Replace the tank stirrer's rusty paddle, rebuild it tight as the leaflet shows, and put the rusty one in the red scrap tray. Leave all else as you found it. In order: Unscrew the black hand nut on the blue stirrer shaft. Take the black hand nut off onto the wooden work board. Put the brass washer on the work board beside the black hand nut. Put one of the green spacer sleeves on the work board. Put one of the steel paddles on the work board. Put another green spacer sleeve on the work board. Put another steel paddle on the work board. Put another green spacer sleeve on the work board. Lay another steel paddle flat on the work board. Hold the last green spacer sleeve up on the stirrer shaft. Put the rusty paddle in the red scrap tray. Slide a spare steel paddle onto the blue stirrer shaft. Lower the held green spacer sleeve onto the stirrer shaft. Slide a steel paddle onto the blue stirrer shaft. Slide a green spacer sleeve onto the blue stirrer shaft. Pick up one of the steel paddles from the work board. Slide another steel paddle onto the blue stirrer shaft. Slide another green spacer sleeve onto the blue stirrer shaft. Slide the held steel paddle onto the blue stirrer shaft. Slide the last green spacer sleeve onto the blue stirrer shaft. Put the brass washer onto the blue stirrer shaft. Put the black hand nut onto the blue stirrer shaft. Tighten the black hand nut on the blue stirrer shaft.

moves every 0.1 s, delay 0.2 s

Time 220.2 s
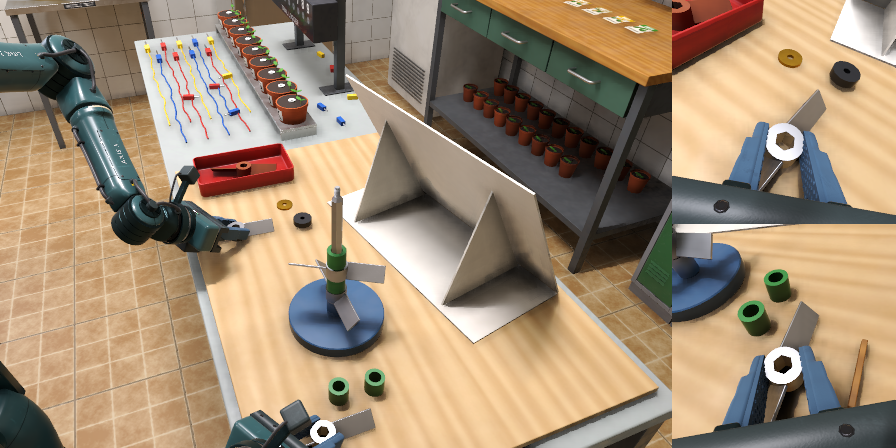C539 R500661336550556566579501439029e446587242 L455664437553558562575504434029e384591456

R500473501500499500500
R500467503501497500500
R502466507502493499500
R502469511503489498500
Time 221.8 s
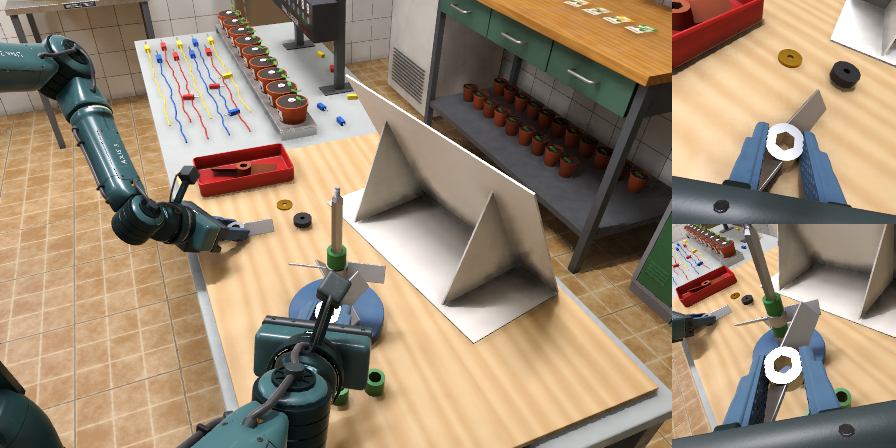C539 R500618356509543590599501489029e453563249 L456664437553558562575504434029e384591456

R501468514495501500500
R501468515495502501500
R502468516495502501500
R502468516495502500500
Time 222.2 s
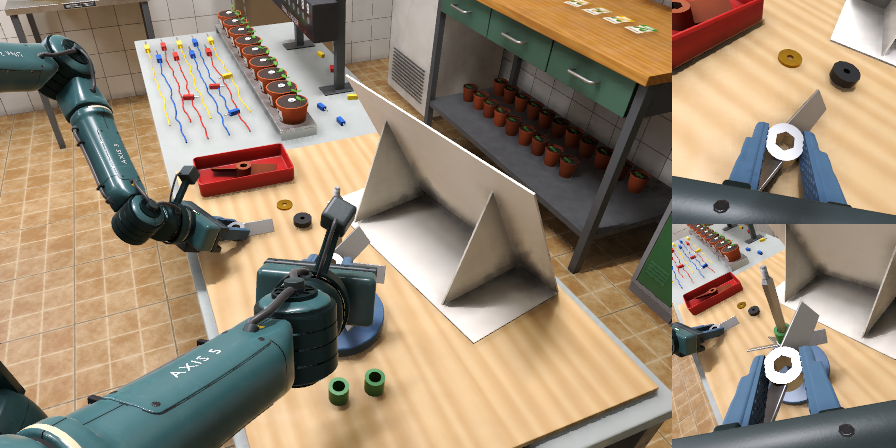C539 R500606362510549587599501488029e453547256 L456664437553558562575504434029e384591456

R501470517495501500500
R501475520496501501500
R502484527
R503493533499501500500
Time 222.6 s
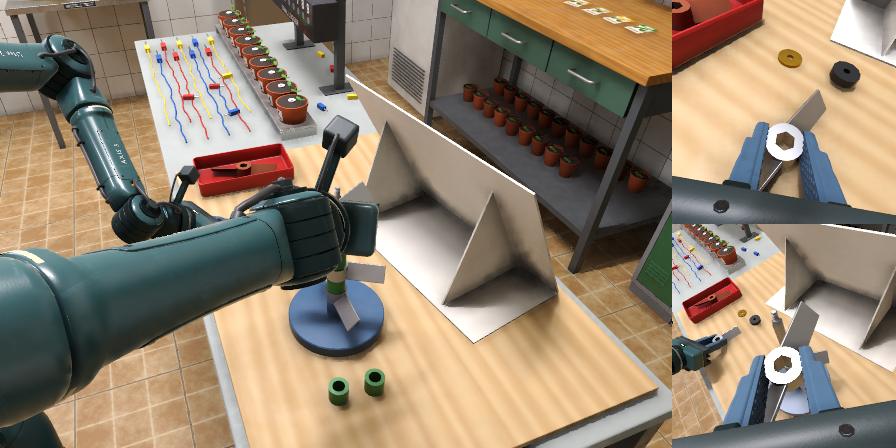C539 R501593370511555583599501486029e450534266 L456664437553558562575504434029e384591456

R503499536
R502502535
R501503527
R500503517e498504519
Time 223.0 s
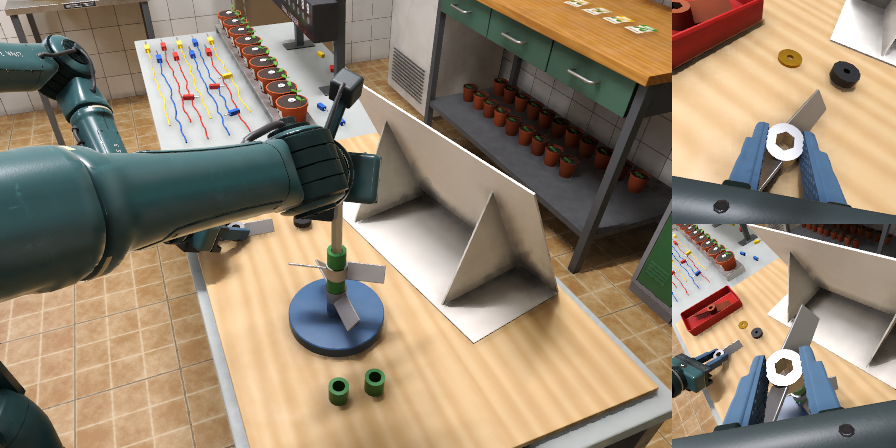C539 R502593386511556582599501486029e450535281 L456664437553558562575504434029e384591456

R500505507 Le503497500
R500508502
R501508500
R501506500
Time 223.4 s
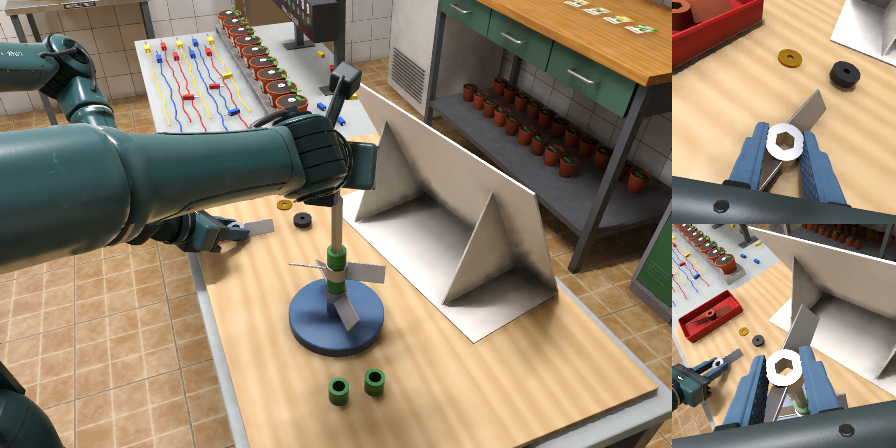C539 R502595389511556582599501486029e450537286 L456664437553558562575504434029e385590456

hold
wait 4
R500501499
R500503499
R499506499
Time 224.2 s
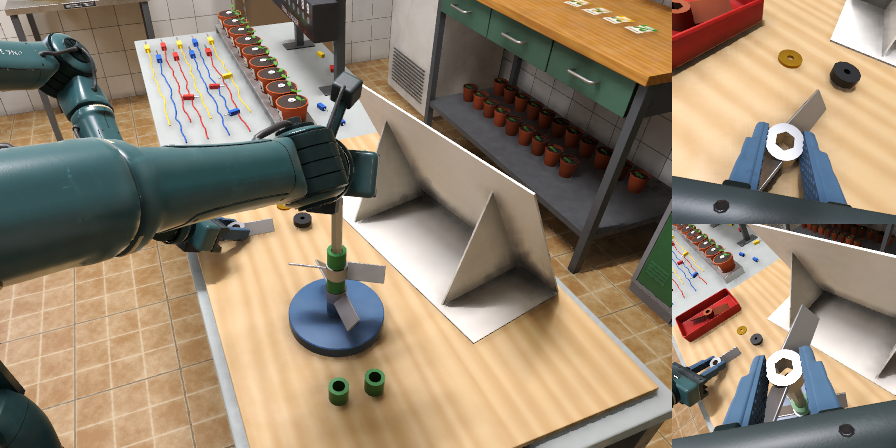C539 R502596389512556582599501486029e451538286 L456664437553558563575504434029e385590456

R499507500
R500507500
R501506500
R501505500
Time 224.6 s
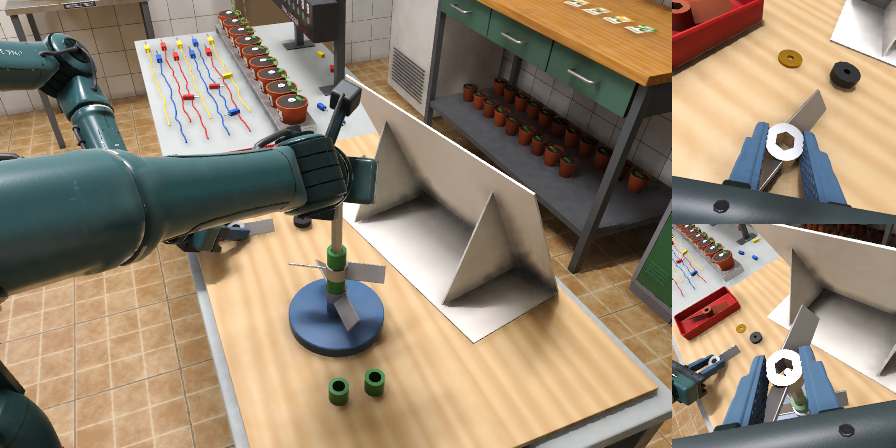C539 R502599389512556582599501486029e451540286 L456664437553558563575504434029e385590456

R500504500
hold
hold
hold
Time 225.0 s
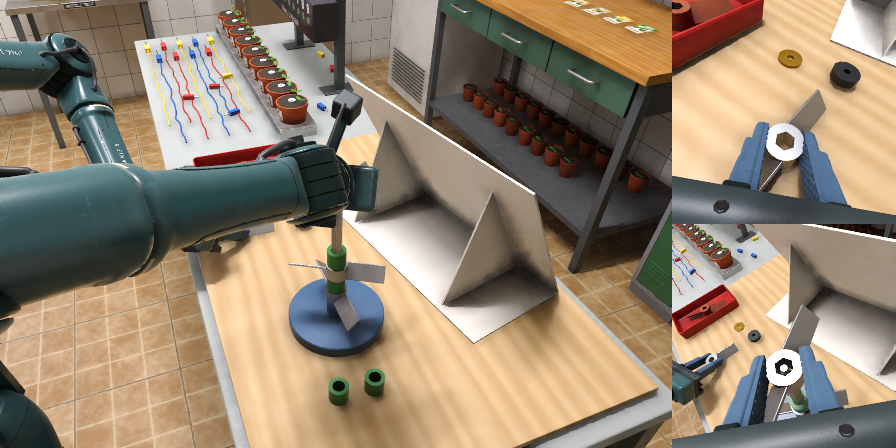C539 R503601389512556582599501486029e452541286 L456664437553558563575504434029e385590456

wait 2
R500501500
R500502500
R500503500
R501504500
R501506500
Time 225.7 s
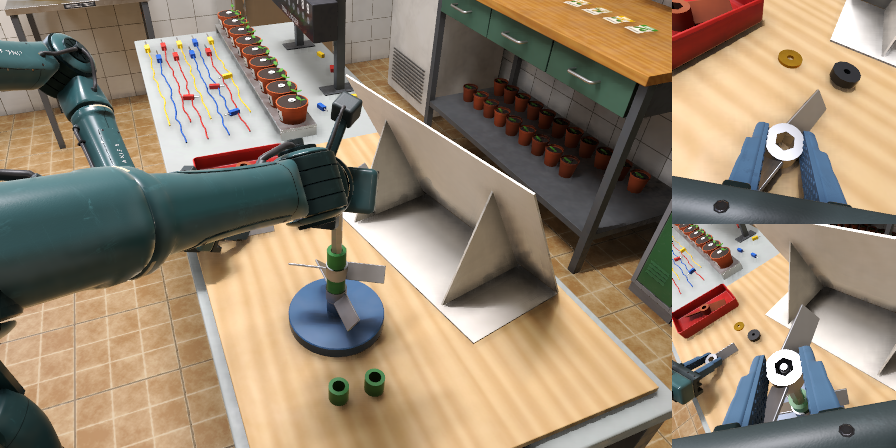C539 R503602389512556582599501486029e452542286 L456664437553558563575504434029e385590456

R500508500
R500507500
R500505500
R500503500
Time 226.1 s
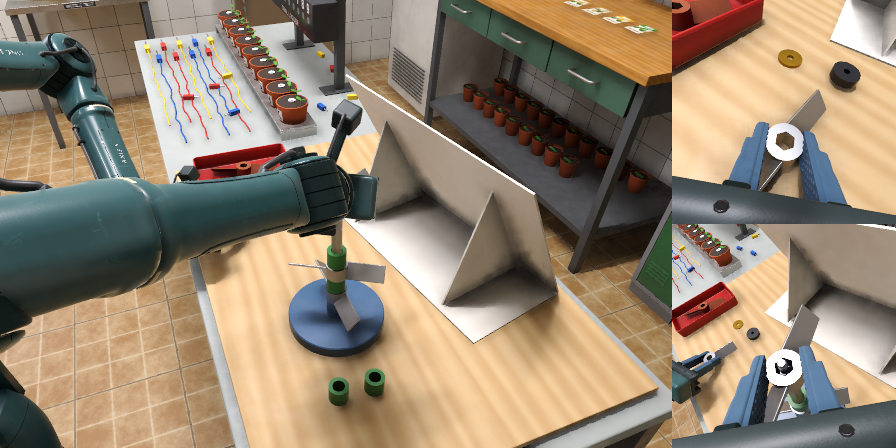C539 R503605389512556582599501486029e452544286 L456664437553558563575504434029e385590456

R500503500
hold
hold
hold
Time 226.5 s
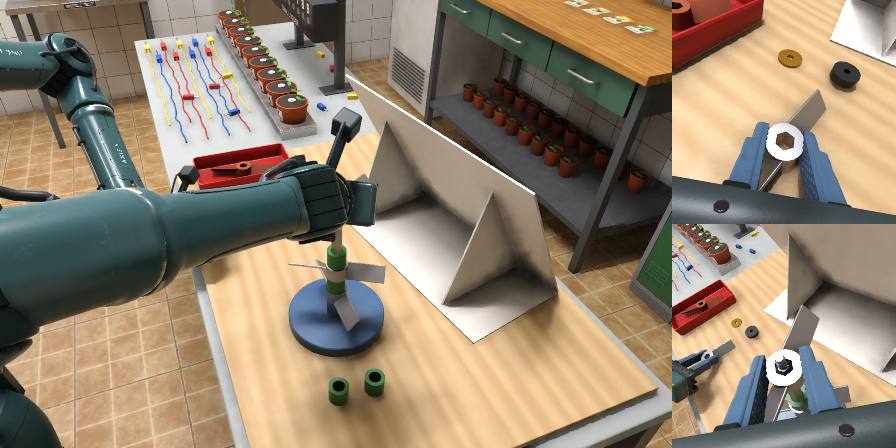C539 R503606389512556582599501486029e452545286 L456664437553558563575504434029e385590456

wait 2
R500501500
R501503500
R501505500
R501506500500500500500
R501511499
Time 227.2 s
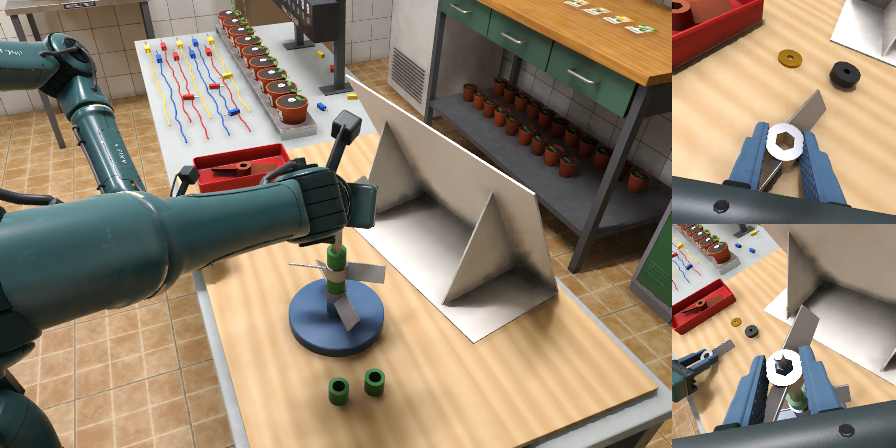C539 R503607389511556582599501486029e453546286 L456664437553558562575504434029e385590456

R501516499
R501518499
R500516499
R500516499
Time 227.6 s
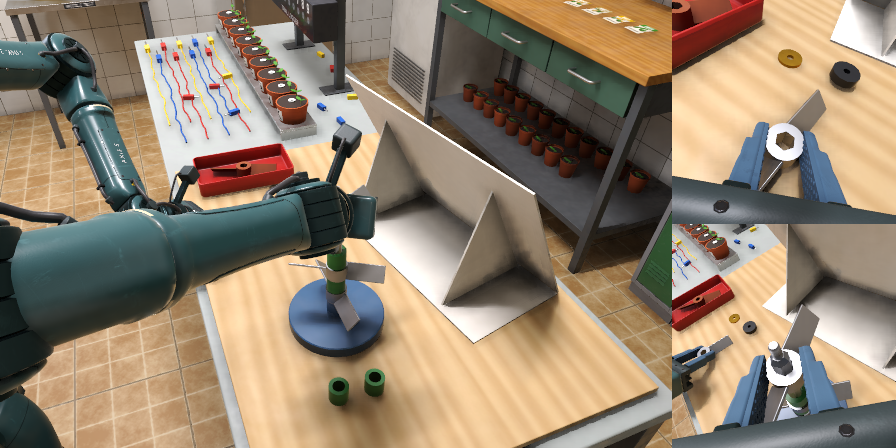C539 R503612389511556582599501486029e453551286 L456664437553558562575504433029e385590456

R500517499
R500517499
R500516499
R500511500
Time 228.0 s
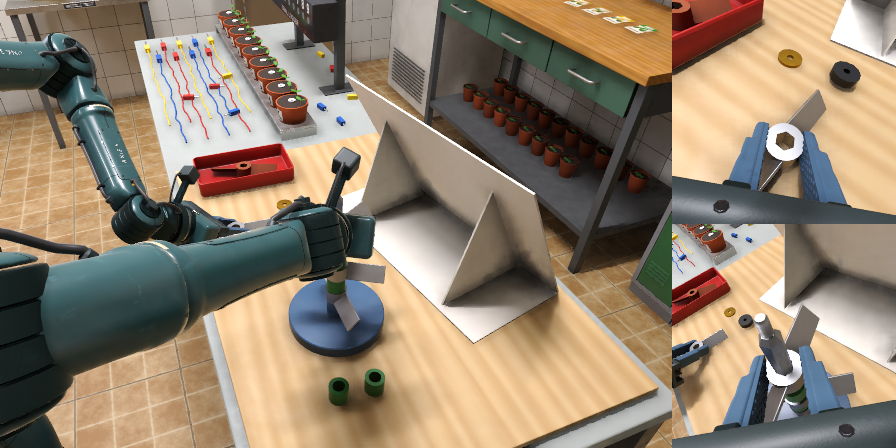C539 R503620389511556582599501486029e454556287 L456664437553558562575504434029e385590456

R500507500
R500504499
R500504499
hold
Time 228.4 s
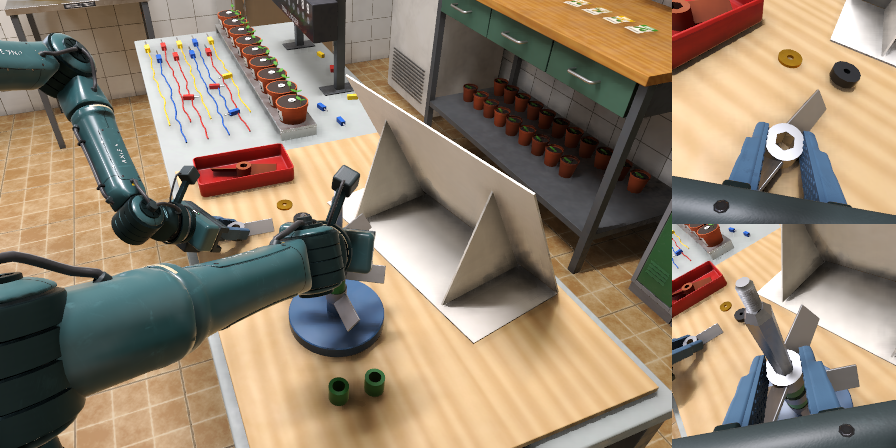C539 R503623389511556582599501486029e454559287 L455664437553558562575504433029e385590456

hold
R500503499499500500515
R500503499499500500513
hold
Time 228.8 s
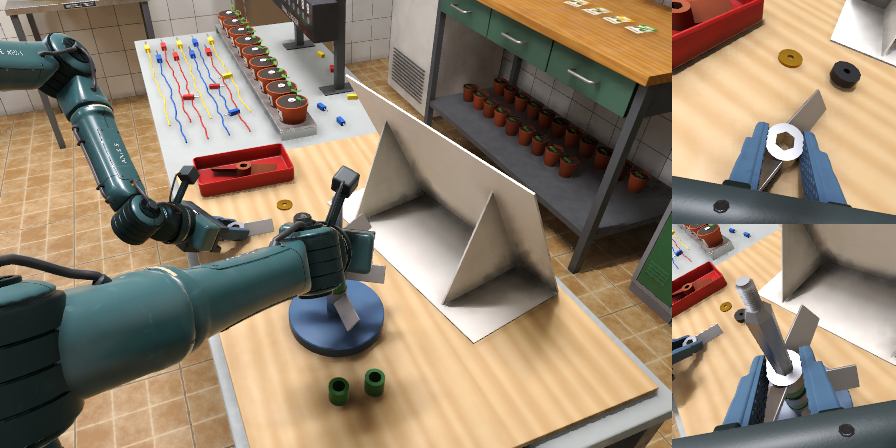C539 R503624388512556582599501486033e454559287 L455664437553558562575504434029e385590456

hold
hold
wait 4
R499495494
R497490487500500500505
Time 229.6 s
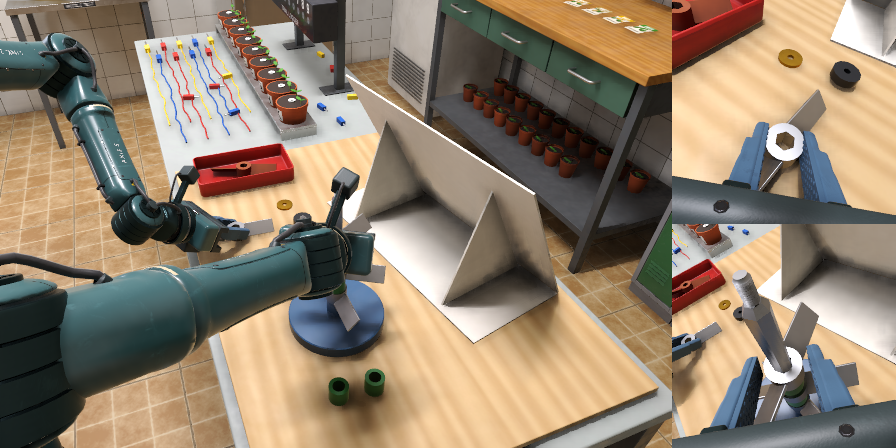C539 R502624388511556582599501486042e454559287 L455664437553558562575504434029e385590456

R497485480
R497483475
R497484471501502500500
R497489470501505500500
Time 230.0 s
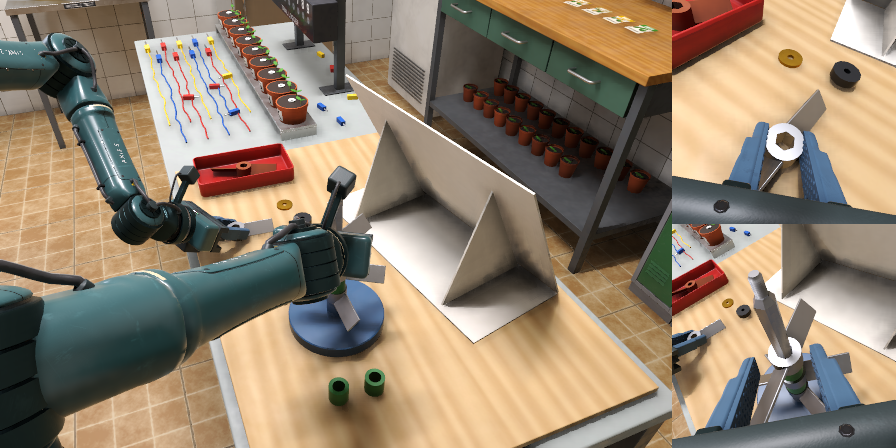C539 R501619381512556582599500485047e455553278 L455664437553558562575504434029e385590456

R499499472501510500500
R500508476501513500500
R500514478502515500503
R501515479502516500500
